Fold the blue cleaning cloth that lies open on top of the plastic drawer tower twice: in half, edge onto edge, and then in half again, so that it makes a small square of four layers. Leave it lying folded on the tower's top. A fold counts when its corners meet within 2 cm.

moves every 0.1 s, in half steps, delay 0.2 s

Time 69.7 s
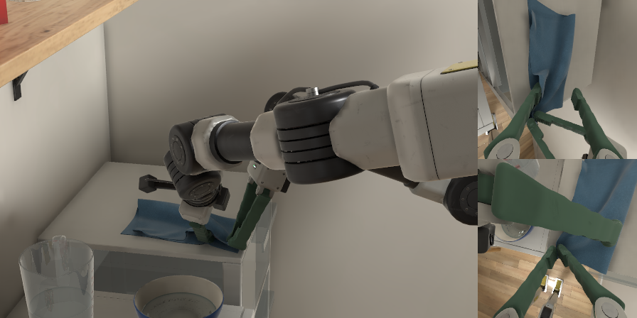C522 R498675567463591480482514597001e601645565 L488668582509568572529429564064e525585470

L490496463
L488494453
L488480448
L492470451
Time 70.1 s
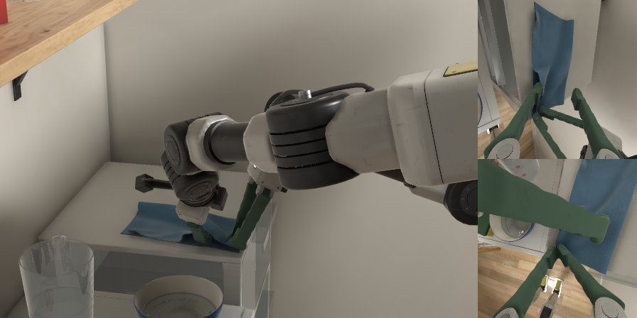C522 R498675568463591480482514597001e601645565 L486666577509568572529429564064e522584463

L495480469
R500502500 L499494492
hold
L501500502
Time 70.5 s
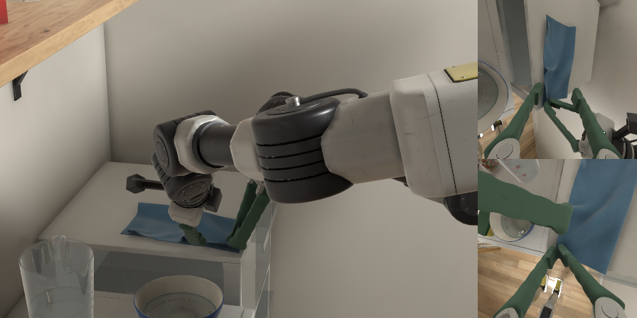C522 R498675567463591480482514597001e601645565 L484662567509568573529429564064e518582452

hold
hold
hold
hold
